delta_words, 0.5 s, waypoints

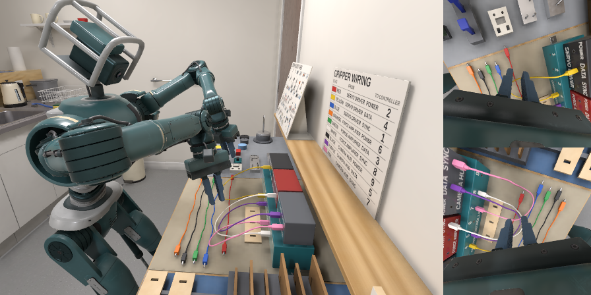R -19 371 583, 22 95 -20, -89 11 -44, 18. L 28 371 894, 28 94 18, 80 -12 -59, 18. Base. Camera 506, 0 36 93, 100 1 0

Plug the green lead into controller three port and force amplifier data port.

R left 55 down 89 near 69 tipnear 4 cw 32 tipleft 6 L left 64 down 88 away 20 tipaway 7 ccw 32 tipleft 5 B500500500
